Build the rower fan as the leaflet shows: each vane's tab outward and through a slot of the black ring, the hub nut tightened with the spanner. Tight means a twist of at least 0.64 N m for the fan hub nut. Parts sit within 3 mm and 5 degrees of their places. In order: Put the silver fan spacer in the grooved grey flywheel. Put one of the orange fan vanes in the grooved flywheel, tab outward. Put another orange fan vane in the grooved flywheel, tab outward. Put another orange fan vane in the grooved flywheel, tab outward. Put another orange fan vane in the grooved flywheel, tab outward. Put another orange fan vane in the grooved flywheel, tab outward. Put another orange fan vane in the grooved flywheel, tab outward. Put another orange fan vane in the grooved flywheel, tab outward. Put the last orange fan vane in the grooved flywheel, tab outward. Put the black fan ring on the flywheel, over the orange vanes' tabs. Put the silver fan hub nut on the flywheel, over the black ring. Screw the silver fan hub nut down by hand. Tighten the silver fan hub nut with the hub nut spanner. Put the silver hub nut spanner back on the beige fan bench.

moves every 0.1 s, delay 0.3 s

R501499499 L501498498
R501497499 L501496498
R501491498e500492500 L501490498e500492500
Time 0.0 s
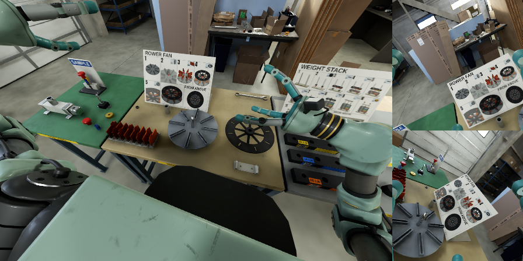C552 R536562325424507564564490577142t500418647i571541647m429541647e606613252 L424517344536507593593493465142t500582647i571459647m429459647e367571298 E519552

R500482498e500483500 L500482498e501485501
R500473498e500475501 L500473498e500476500
R500468498e501471504 L500468498e498469499
R501470498e501473503 L501470499e498471499
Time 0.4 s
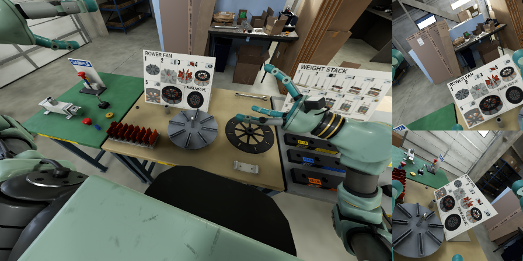C552 R536561324424507564563490577142t500418647i571541647m429541647e606614252 L424516343536507593593493465142t500582647i571459647m429459647e367571298 E519552

R501473499e500475501 L501474499e500475500
R501475499e499476500 L501475498e501477501
R501475499e499476500 L501474498e501476501
R501475498e499476500 L501474498e501477501
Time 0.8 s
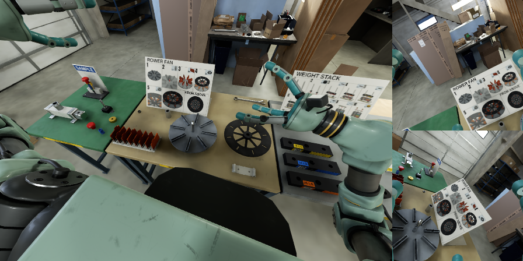C552 R536560324424507564564490577142t500418647i571541647m429541647e606613254 L424515344536507593593493465142t500582647i571459647m429459647e366570297 E519552

R500477498e499477498 L501476498e501479501
R500481498e498480495 L501481498e503484502
R500488499e498487495 L501488498
R501495499e499495497
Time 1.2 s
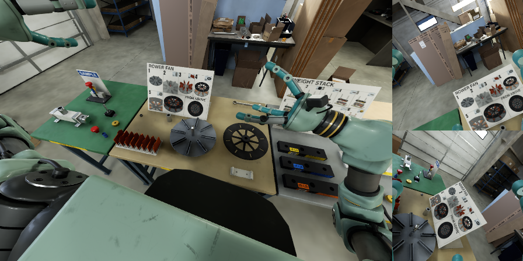C552 R536560324424507564564490577142t500418647i571541647m429541647e606613253 L424515344536507593593493465142t500582647i571459647m429459647e366570297 E519552

hold
hold
hold
hold
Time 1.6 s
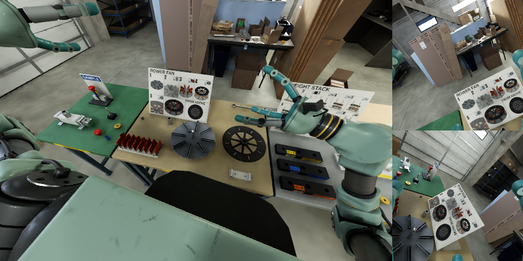C552 R536562325424507564564490577142t500418647i571541647m429541647e605613252 L424517344536507593593493465142t500582647i571459647m429459647e367572298 E519552

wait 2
L502499499500501500500
L504499499500502500500
L507499500501504501500
L510499501501505501500e500504500
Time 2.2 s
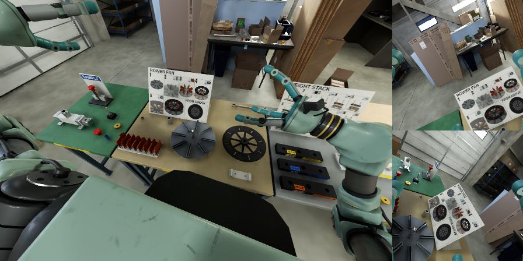C552 R536562325424507564564490577142t500418647i571541647m429541647e606613252 L424517343536507593593493465142t500582647i571459647m429459647e367571298 E519552

L512500501501506501500e500504499
L514500501501508500500e501505499
L517500501501510500500e503505501
L520500501501511499500e503507502
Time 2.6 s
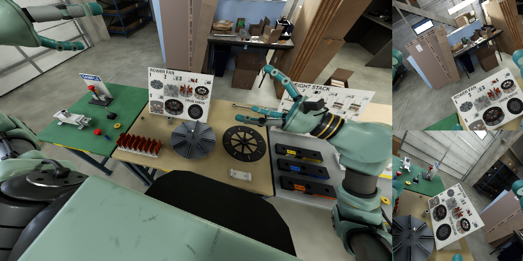C552 R536562325424507564564490577142t500418647i571541647m429541647e606613252 L427517344541507591591494459142t500582647i571459647m429459647e368572298 E519552

L522500501501512499500e503507502
L523500500501514498500e504509502
L525500499501515496500e505509502
L526499498501516494500e505512502
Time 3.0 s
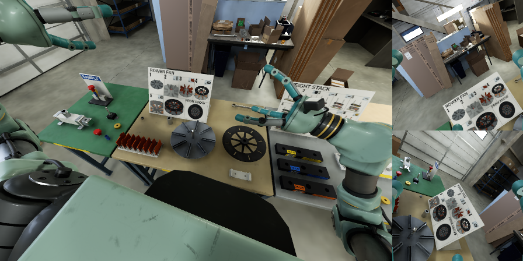C552 R536562325424507564564490577142t500418647i571541647m429541647e606613252 L433518345551506586586494449142t500582647i571459647m429459647e368574298 E519552

L527498496501517493500e504511501
L526496495501518491500e505512501
L525494494500519489500e505513501
L523492494500519486500e506515501
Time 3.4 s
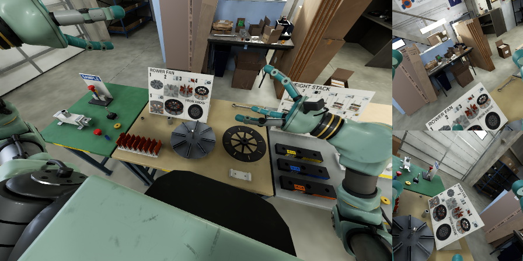C552 R536562325424507564564490577142t500418647i571541647m429541647e606613252 L443518345567502574574490434142t500582647i571459647m429459647e369577299 E519552

L521490494499519483500e506515500
L517488495498518480500e507516500
L512485496497517478500e507516500
L506483499496516476500e507516499
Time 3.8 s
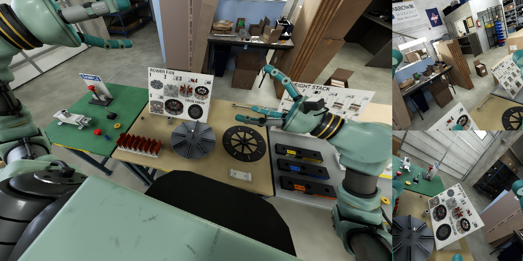C552 R536562325424507564564490577142t500418647i571541647m429541647e606613252 L452516343582491557554480418142t500582647i571459647m429459647e371581299 E519552

L500483503495515473500e508517499
L494483509493512471500e508517498
L487485516491510469500e508518498
L480488522489507468500e508517497
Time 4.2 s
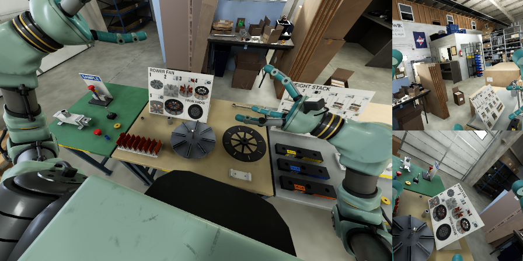C552 R536562324424507564564490577142t500418647i571541647m429541647e606613252 L456510342586469539528465411142t500582647i571459647m429459647e373587299 E519552

L474493530487505467500e509518497
L469500536485502466500e509518496
L464509543483499466500
L461521548480496467500e509518494
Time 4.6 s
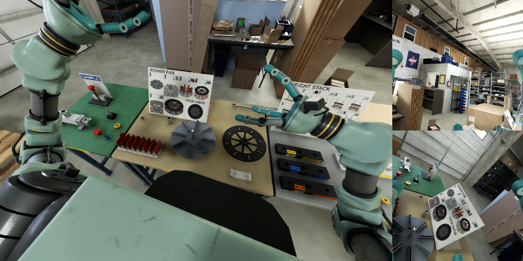C552 R536562324424507564564490577142t500418647i571541647m429541647e606613252 L449504350570438536496446416142t500582647i571459647m429459647e376594297 E519552

L459532552478494468500
L459544554476491470500
L459556553474489472500
L460568550472487474500
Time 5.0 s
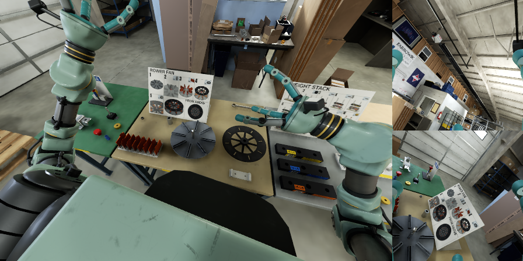C552 R536562324424507564564490577142t500418647i571541647m429541647e606613252 L436509366543426551474436428142t500582647i571459647m429459647e379600295 E519552

L462579545471486476500
L466588538469484479500
L470594530468484482500e508513493
L474599521467484485500e506511493
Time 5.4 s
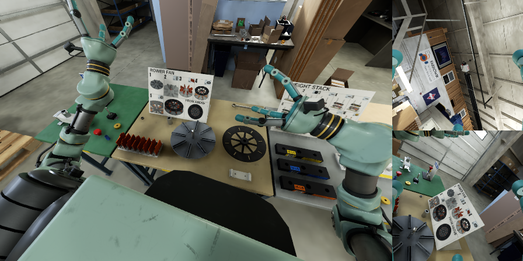C552 R536562324424507564564490577142t500418647i571541647m429541647e606613252 L417535389505442581457426449142t500582647i571459647m429459647e382607291 E519552

L479602513467485486500e506510494
L487601505467488485500e507509496
L496594500468491483500e506505501
L506581498472495481500e505501506
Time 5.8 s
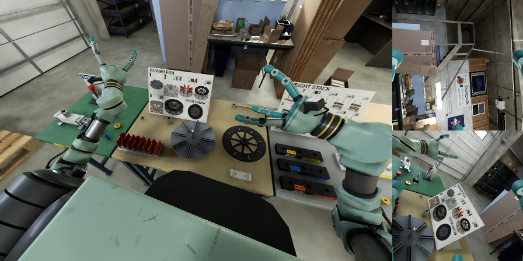C552 R536562324424507564564490577142t500418647i571541647m429541647e605613252 L407568399481475595449420469142t500582647i571459647m429459647e384611288 E519552

L514564498477497479500e503497511
L518550498481498478500e502494514
L520539498483499478500e501491515
L521532497485499479500e500490515
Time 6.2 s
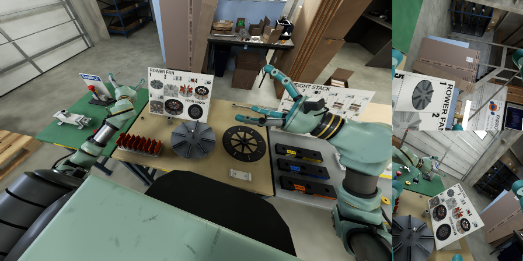C552 R536562324424507564564490577142t500418647i571541647m429541647e606613252 L406604400471517594434426493142t500582647i571459647m429459647e386614287 E519552

L519527496487498480500e499489515
L518524494488497482500e499490514
L516521493488497484500e499491513
L513518493489497486500e500491511
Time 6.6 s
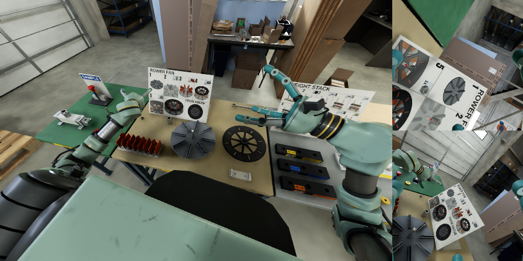C552 R536562324424507564564490577142t500418647i571541647m429541647e605613252 L414620399478543587416447505142t500582647i571459647m429459647e386611291 E519552

L511515493490496488500e500492510
L510513492491496489500e500493509
L508510493492497491500e500494508
L507508493493498493500e501496506
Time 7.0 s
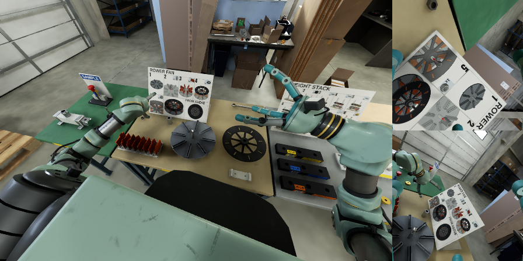C552 R536562324424507564564490577142t500418647i571541647m429541647e606613252 L419629397484559579406466507142t500582647i571459647m429459647e385608295 E519552

L505505494495498495500e501496505
L504504495496498496500e501498504
Le501499503
L501500498
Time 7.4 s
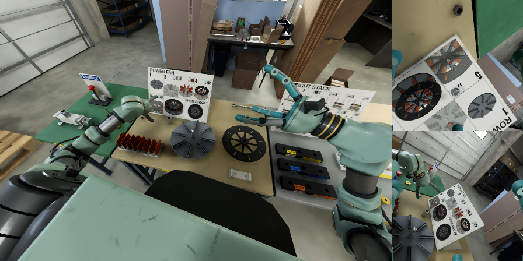C552 R536562324424507564564490577142t500418647i571541647m429541647e606613252 L422633394488568572403477506142t500582647i571459647m429459647e385605298 E519552

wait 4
L501497498
hold
L501497498
hold
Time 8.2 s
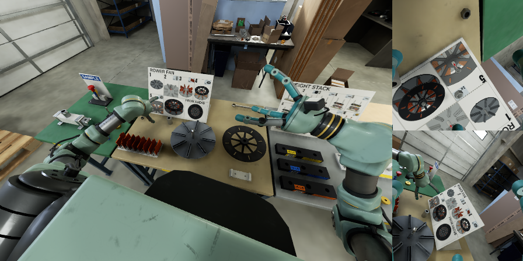C552 R536562324424507564564490577142t500418647i571541647m429541647e606613252 L423635393489571570402480506142t500582647i571459647m429459647e385604298 E519552

hold
R512498493499502497500 L506499499496501499500t500497501i498501501m502501501
R525498487498505494500 L512501500491502499500t500493502i491505503m509505503
R541497480497508490500 L519503501486503498500t500497500i497502500m503502500
R551497476495509488500 L523504501484504498500t500491499i492505499m508505499
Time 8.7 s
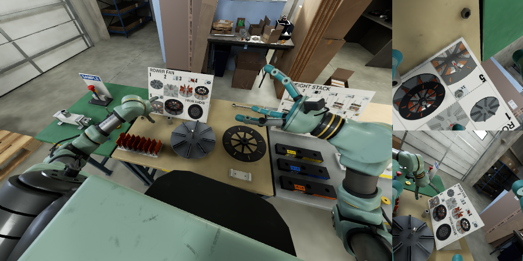C552 R536562324424507564564490577142t500418647i571541647m429541647e606613252 L423634393489571570402480506142t500582647i571459647m429459647e385604298 E519552

R557496474494510487500e539466459 L524502502482505498500t500492499i494504498m506504498
R557496474494510487500 L525502502482505499500t500491499i492504499m508504499
R556496474493511487500 L524501503482504499500t500493499i491505499m509505499
R556496474492511487500 L525502503482504499500t500493500i490506500m510506500
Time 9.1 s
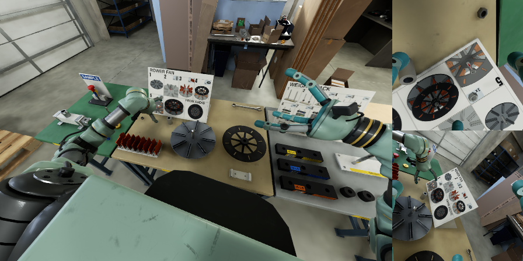C552 R552562318432520571569485571142t500418647i571541647m429541647e617605242 L430637393494582557402484513130t500574647i563464647m437464647e390604305 E519552

R557495474492511487500e522461452 L524502503482504499500t500494500i490506500m510506500
R557496474492510488500 L524503503482505499500t500493500i489506500m511506500
R556497475491511488500 L523505503482505499500t500493500i489506500m510506500
R556497475491511488500 L522507503482504499500t500492500i490506500m510506500
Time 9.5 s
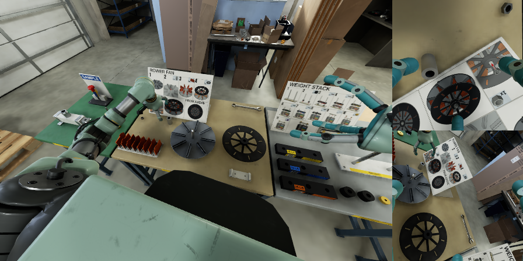C552 R573561309447537577576479562142t500418647i571541647m429541647e629591225 L439638394498593537403489521107t500564647i552470647m448470647e399601316 E519552

R556496475490511488500e505468466 L518511502483504500500t500492500i490506500m510506500
R556496475490511489500 L513513501485504500500t500492500i496503500m505503500
R556496475489511489500 L508514500489503501500t500492500i496502500m504502500
R555497475489511489500 L503512499493502500500t500489500i497502500m503502500
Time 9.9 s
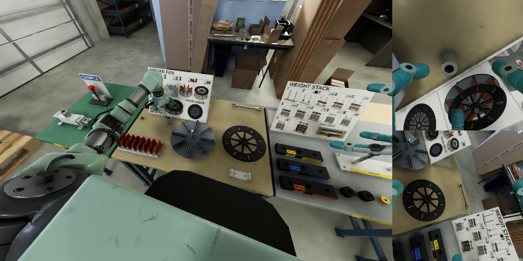C552 R595561300465552578580474554142t500418647i571541647m429541647e633578207 L447641395500599514404496529083t500555647i540477647m460477647e412597326 E519552

R552497476489510490500 L500507499t500497500i495503499m505503499
R548497478490510491500 L499502499499500500500t500490498i484509496m516509496
R538497482491508493500 L499499499t500495500i499500500m501500500
R528498487493506494500 Lt500490498i491505498m509505498
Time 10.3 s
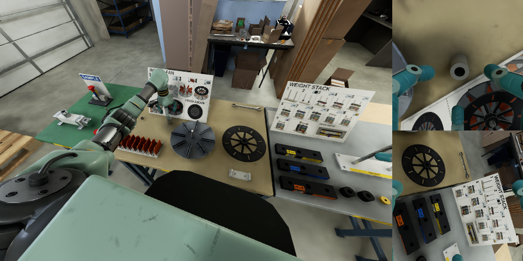C552 R616560291483566573583469547142t500418647i571541647m429541647e634570197 L450646395500600500406500533067t500544647i535480647m465480647e422595331 E519552

R516499492496504497500 Lt500500501i507496502m493496502
hold
hold
hold
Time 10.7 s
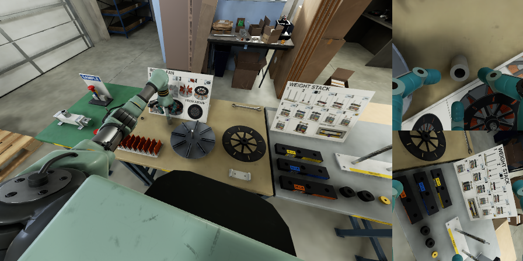C552 R630560285495574567584467543142t500418647i571541647m429541647e634565194 L450647395500600500405500533050t500536645i527484645m473484645e422595331 E519552

hold
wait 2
R498498499 L499499499
R497497498 L498499500
hold
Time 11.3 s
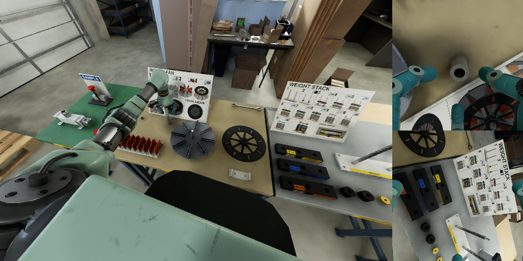C552 R631560284496574567585467542142t500418647i571541647m429541647e634564194 L450647395500600500405500533061t500539647i533481647m467481647e422595331 E519552

R498498498
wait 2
L499508499
L499518499
L499525498
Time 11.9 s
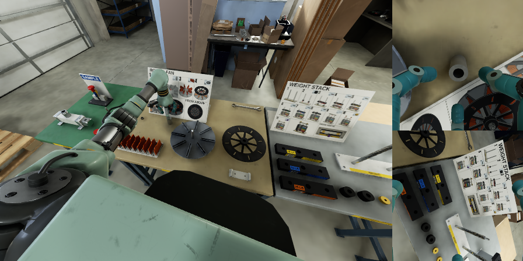C552 R631560284496574567585467542142t500418647i571541647m429541647e634564194 L450647396500600500405500533061t500539647i533481647m467481647e423595331 E519552

L500523499
L499521499
L499518499
L499511498
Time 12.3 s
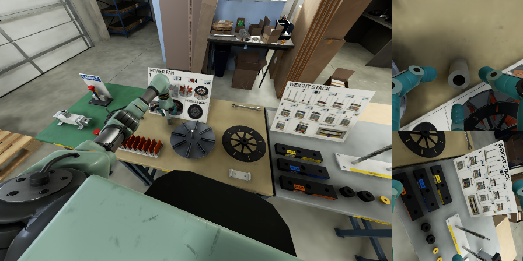C552 R631560284496574567585467542142t500418647i571541647m429541647e634564194 L450653396500600499405500533061t500539647i533481647m467481647e424597330 E519552

hold
L499499499
Lt500496500i496502500m504502500
Lt500495500
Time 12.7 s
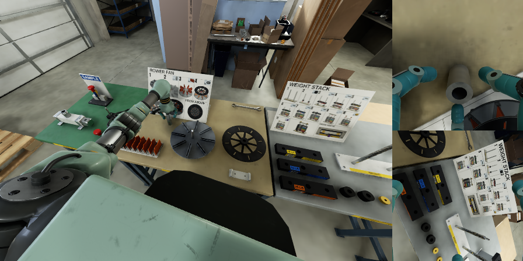C552 R631560284496574567585467542142t500418647i571541647m429541647e634564194 L450660395500600499405500533061t500539647i533481647m467481647e426599330 E519552

Lt500495500i496503500m504503500
Lt500495500i496503500m504503500
Lt500495500i496503500m504503500
Lt500495500i496502500m504502500
Lt500495500i496502500m504502500
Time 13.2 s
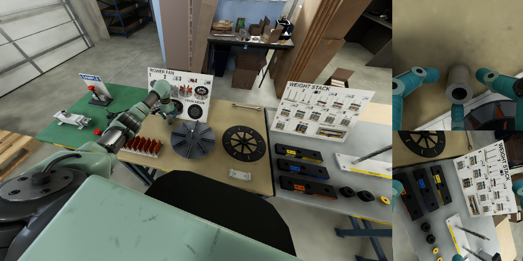C552 R631560284496574567585467542142t500418647i571541647m429541647e634564194 L450660396500600500405500533053t500534647i530483647m470483647e426599329 E519552

Lt500495500i496502500m504502500
Lt500495500i496502500m504502500
Lt500495500i496502500m504502500
Lt500495500i496502500m504502500
